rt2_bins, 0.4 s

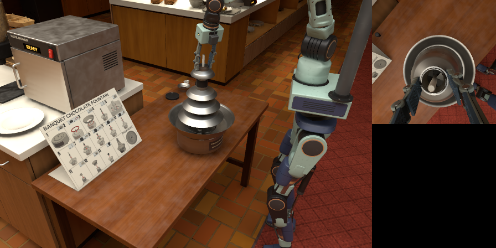R 481 107 424, 17 -18 -97, -73 -68 0, 50. Base. Camera 151 1313 923, 27 -80 -54, -95 -33 1

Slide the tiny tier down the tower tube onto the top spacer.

0 128 128 124 128 128 128 185 128 128 128
